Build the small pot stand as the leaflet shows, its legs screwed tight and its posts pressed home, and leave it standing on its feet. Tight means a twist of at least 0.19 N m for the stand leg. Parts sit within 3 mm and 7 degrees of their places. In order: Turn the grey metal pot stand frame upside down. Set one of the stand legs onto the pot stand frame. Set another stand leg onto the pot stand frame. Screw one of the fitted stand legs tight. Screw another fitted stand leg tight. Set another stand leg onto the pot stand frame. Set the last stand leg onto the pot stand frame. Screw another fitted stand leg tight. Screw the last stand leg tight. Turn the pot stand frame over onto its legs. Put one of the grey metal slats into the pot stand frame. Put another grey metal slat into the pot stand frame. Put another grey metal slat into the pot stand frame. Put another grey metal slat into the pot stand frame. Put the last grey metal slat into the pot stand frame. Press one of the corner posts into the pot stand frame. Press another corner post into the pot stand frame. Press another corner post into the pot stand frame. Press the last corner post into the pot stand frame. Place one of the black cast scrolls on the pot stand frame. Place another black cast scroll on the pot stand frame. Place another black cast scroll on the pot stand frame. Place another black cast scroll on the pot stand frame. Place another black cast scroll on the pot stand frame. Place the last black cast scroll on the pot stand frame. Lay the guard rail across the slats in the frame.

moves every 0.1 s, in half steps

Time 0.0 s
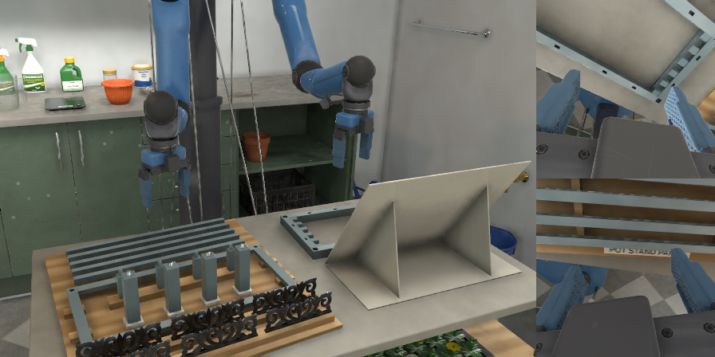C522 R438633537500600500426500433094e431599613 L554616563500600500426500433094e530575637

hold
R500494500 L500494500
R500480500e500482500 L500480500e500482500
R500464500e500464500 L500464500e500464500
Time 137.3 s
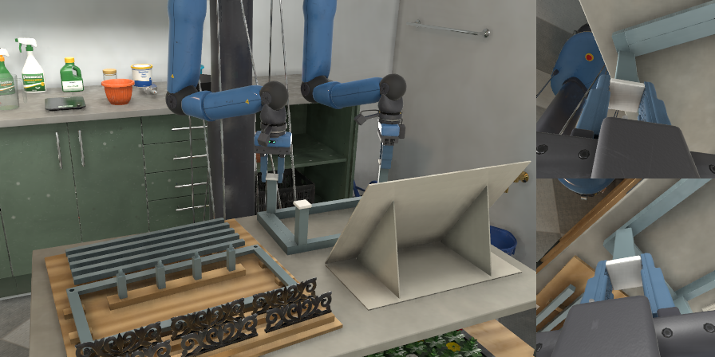C522 R503634576500600500600500490033e437589619 L587634610500600500491500400033e538590672

hold
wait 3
R500500500501542502500
R498500501501584502500
R498500501500598500500
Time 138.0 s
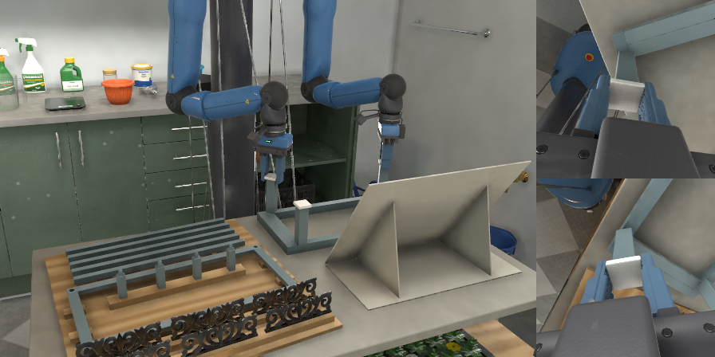C522 R503634576500600500587500451033e437589619 L587634610500600500491500400033e538590672

R500500500501598502500
R499500498501598502500
R499500498500598500500
R500500500500598500500
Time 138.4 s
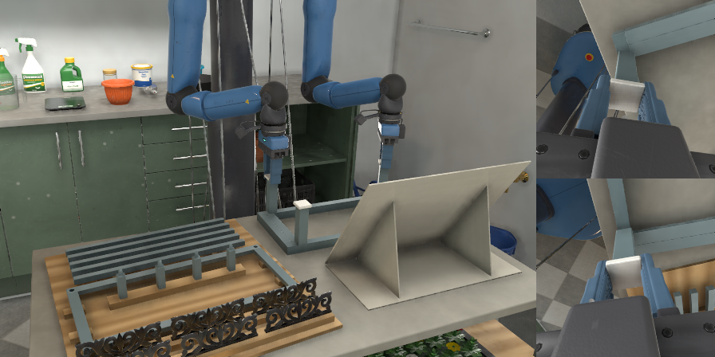C522 R503634576500600500530500405033e437589619 L587634610500600500491500400033e538590672

R500500500500600500500 L500500500500508500500
R500502500500600500500 L498500501500542500500
R499502498500598500500 L498500501500578500500
R499502498500598500500 L500500500500594500500
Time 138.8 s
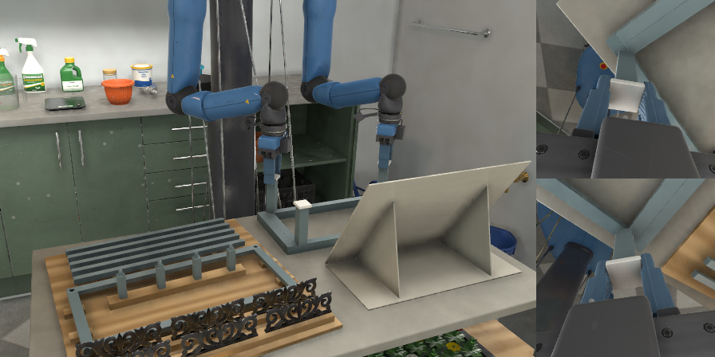C522 R503634576500600500455500410033e437589619 L587634610500600500452500412033e538590672

R500502500500598500500 L500502500500596500500
R502502499500598500500 L498502501500596500500
R502502499500600500500 L500500503500598500500
R502502499500600500500 L500500503500598500500
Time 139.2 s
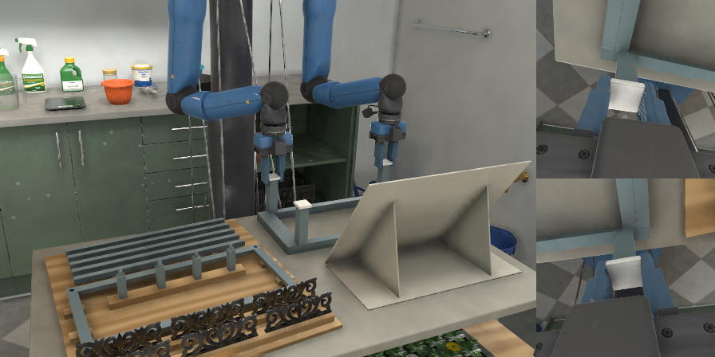C522 R503634576500600500406500466033e437589619 L587634609500600499405500468033e538590672

R500500497500598500500 L501500502500598500500
R499500498500598500500 L501500502500598500500
R499500498500598500500 L501500502500596500500
R499500498500598500500 L501500502500596500500
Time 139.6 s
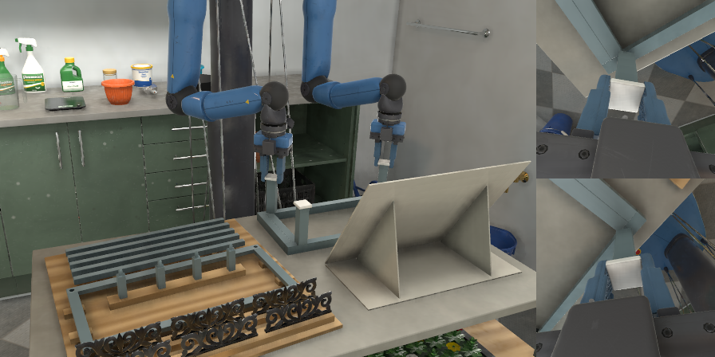C522 R503634575500600500408500540033e437589619 L586634609500600500408500540033e538590672

R499500498500596500500 L503500503500594500500
R499500498500580500500 L504500502500580500500
R499500498500564500500 L504500502500564500500
R499500498500556500500 L504500502499556498500
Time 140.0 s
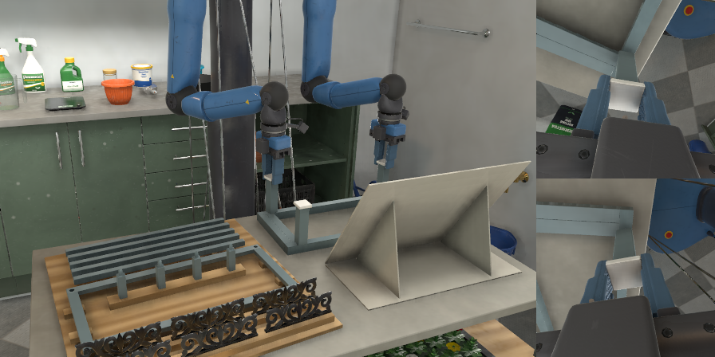C522 R503634575500600500445500584033e437589619 L586634609499600500445500583033e538590672

R499500498498550501500 L504500502499550498500
R499500498498532501500 L506500501500532500500
hold
hold
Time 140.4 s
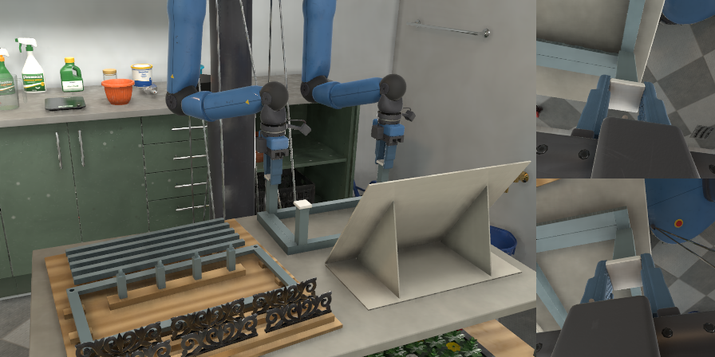C522 R503634575500600500461500592033e437589619 L586634610499600500461500592033e538590671

R500500500500500500500 L501500502500500500500
hold
hold
hold
L500500500
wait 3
R500500500500500500522 L500500500500500500522
R500500500500502500500 L503500500
R497500500
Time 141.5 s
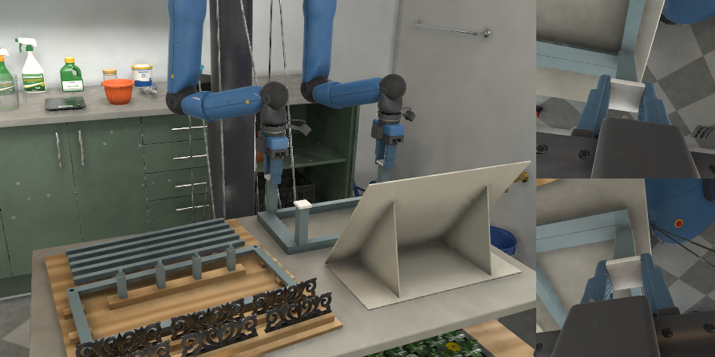C522 R503634575500600500462500592033e437589619 L586634610499600500461500592033e538590672

L504500502
L504500502499502498500
hold
R499496498 L500496500500502500500
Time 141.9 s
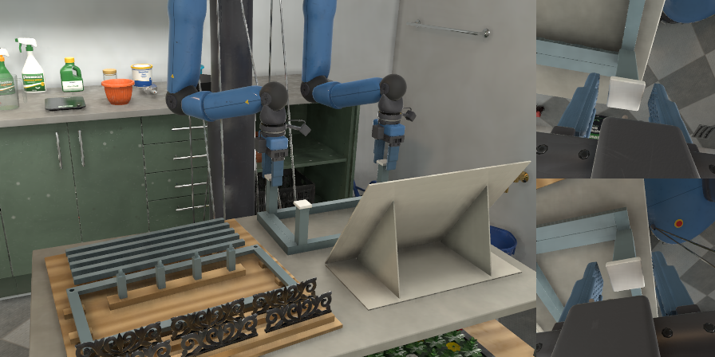C522 R503635575500600500462500592055e437589619 L586635610500600500462500592055e538590672

R499484498499500498500 L499480498500500500500
R503470500499498498500 L497464497497496500500
R510460502497490497500 L491456492491490505500
R519458505495482494491 L481454487485482513491
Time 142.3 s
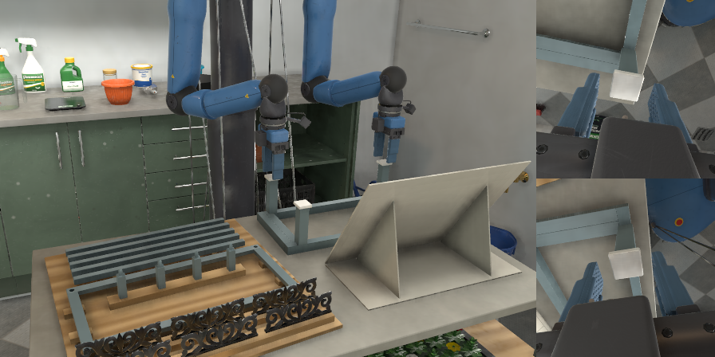C522 R504629575502600499459502591055e437589618 L585628609498600496459503591055e538590671

R530470511491468492500 L468462480479472525500
R540484517490454490500 L454472476476462537500
R545496517491446489500 L446474472478460549500
R547504516490442488500 L443472472480460555500
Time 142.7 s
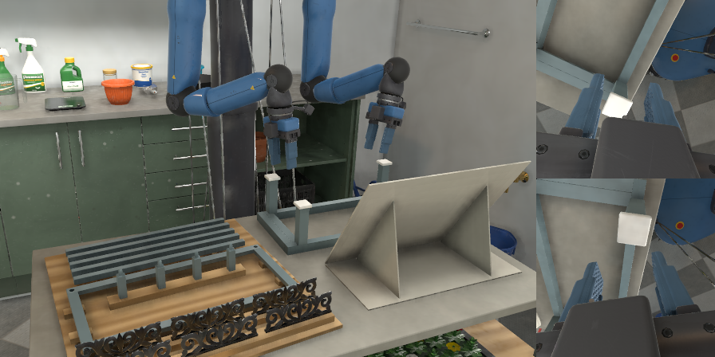C522 R512624578510599494432511573055e438589617 L576620604476594477435502576046e537590672

R544510516488442489500 L443466472485462557500
R542512517488442489500 L443460472488464561500
R543512514488442489500 L444454476492468563500
R540512511488442489500 L448450481495472566500
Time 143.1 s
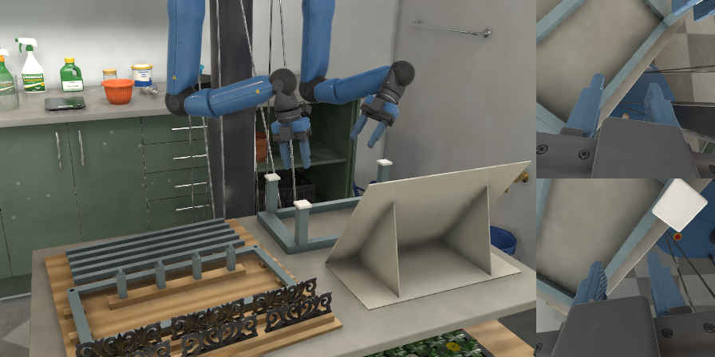C522 R521627581520598492411522540046e437589616 L565613598450577460422479559046e536590672

R539512512487444487500 L452444485498476567500
R539514512487444487500 L456438487501478567500
R537518514485444489500 L461432491502480568500
R537518514483444488500 L465426492505482569500
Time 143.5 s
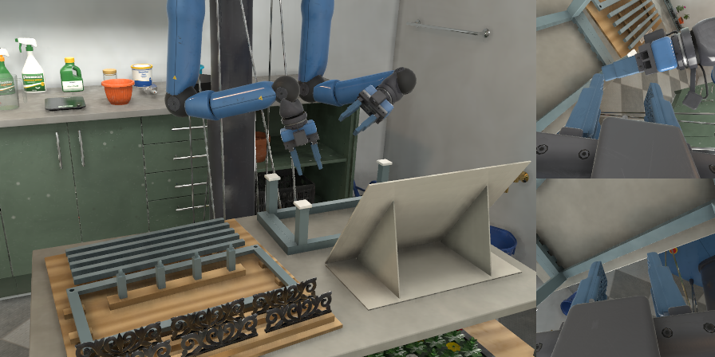C522 R530630585533594493406532490046e437589615 L554598595425539446436437543046e534590673

R534518513483444488500 L469424494505486566500
R534518513483444488500 L473426496505488560500
R533518512483444488500 L483442498504492546500
R533518512481444487500 L492462499503494532500
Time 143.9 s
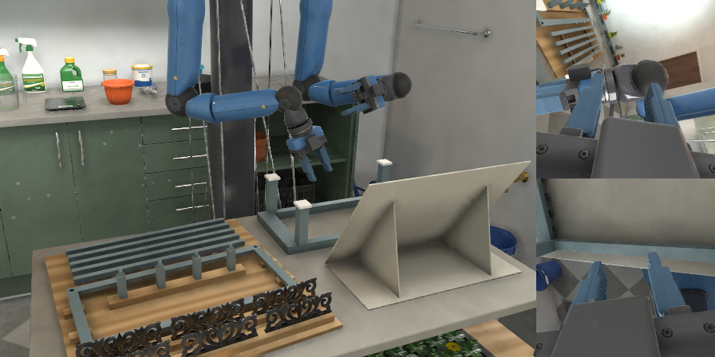C522 R537634587542591497420536452046e438589615 L549584594420510441462414536046e531589675

R533520512480444488500 L497482500
R533522515478444489500 L500496500501500504500
R531522516480446488500 L500500500
R531522516480446488500
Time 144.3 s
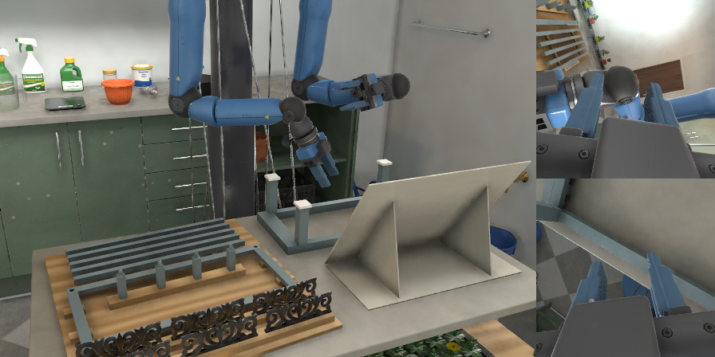C522 R546640591551586504456530415046e440590614 L548581594421503439471410534046e530589676

R531522516479446487500
R531520516479446487500
R531520519479444487500
R532520520479444487500
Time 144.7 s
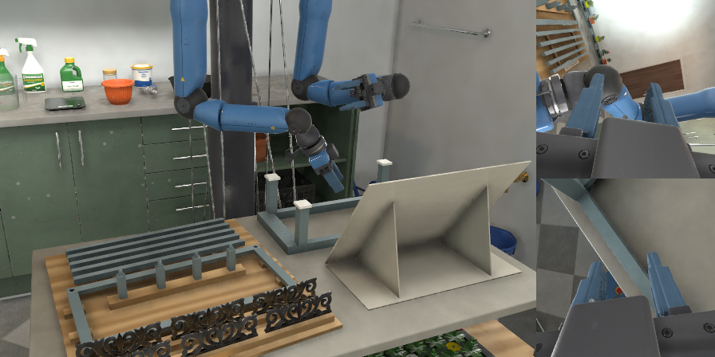C522 R553645594556582513498517401046e445590612 L548581594421503439471411534046e530589676

R531520519479448487500
R530516517483454488500
R520510515488466492500
R513506510492478494500
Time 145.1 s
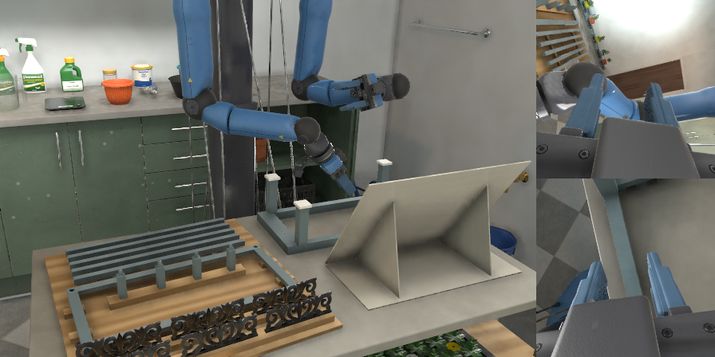C522 R559648598557579522533503406046e451590610 L548581594421503439471411534046e530589676

R505504503496488495500
R501500502
hold
hold
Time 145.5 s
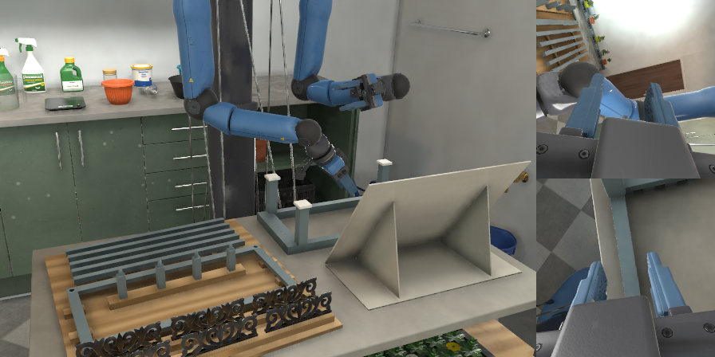C522 R560649599557579524538500407046e452590610 L548581594421503439471411534046e530589676

R505506503
R512514505
R519526508
R525534511498500501500
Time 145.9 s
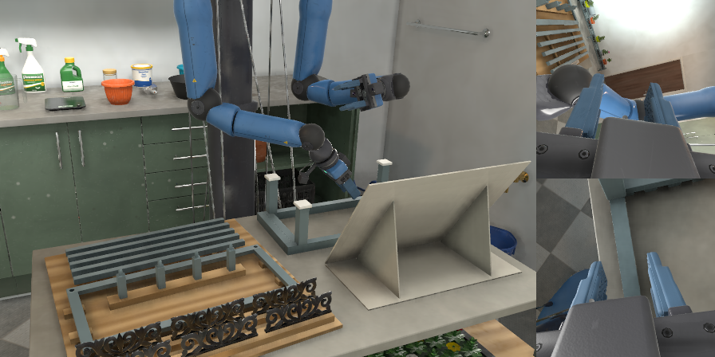C522 R563653600557579524538500407046e454590609 L548581594421503439471411534046e530589676

R527536511
R525534511500500500460
R518524506500500500460
R511514504500500500460
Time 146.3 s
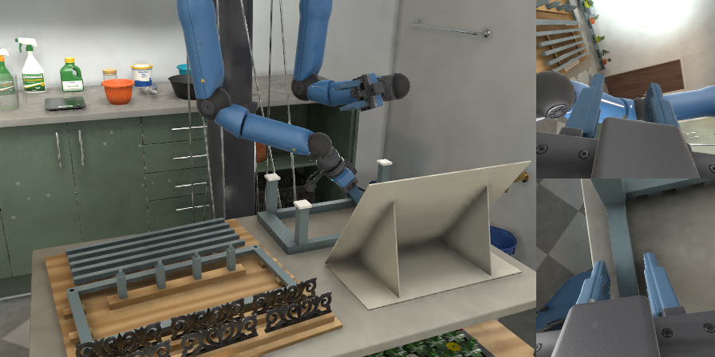C522 R568660602557579523538500407032e461589608 L548581594421503439471411534046e530589676

R503506503500500500461
R498502501
hold
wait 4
R500492500504500502500
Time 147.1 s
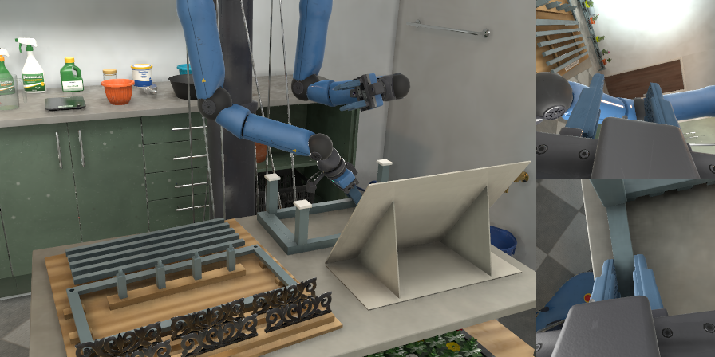C522 R568660602557579523538500408020e461589608 L548581594421503439471411534046e530589676

R500480497511500504500
R502458496522500508500
R501444494530502511500
R501436492534502513500
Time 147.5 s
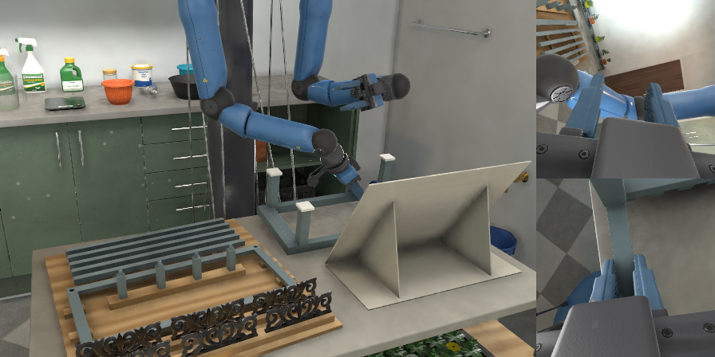C522 R568653602552578534538515409020e464589606 L548581594421503439471411534046e530589676

R500434490535504515500
R498434488537504514500
R496432485537504514500
R495436481537506516500
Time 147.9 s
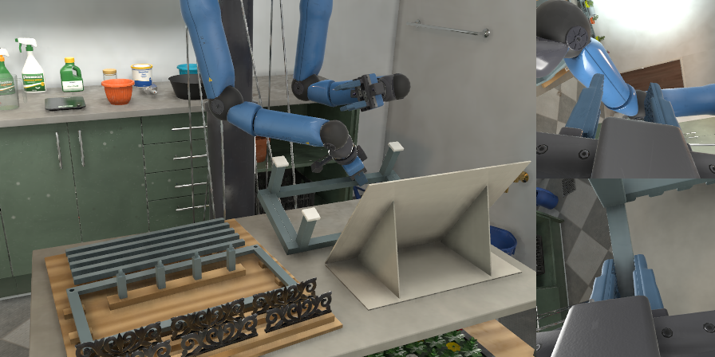C522 R568640599544571555536542417020e471587601 L548581594421503439471411534046e530589676

R497440477535508518500
R497446474534508516500
R497448471534508516500 L497502500
R499452467534506519500 L497516500495498504500
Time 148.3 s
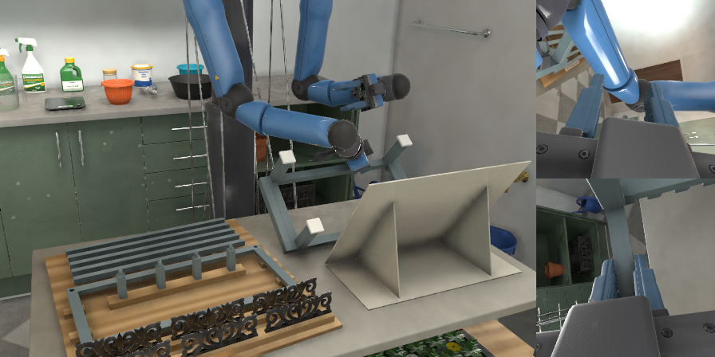C522 R568628593538557573529567432021e478584593 L548581594421503439471411534046e530589676

R499456464532506517500 L494536499492494509500
R501464463530506517500 L489566493490486519500
R500470466527506517500 L481590487486478527500
R498476473520504515500 L479604484484468531500
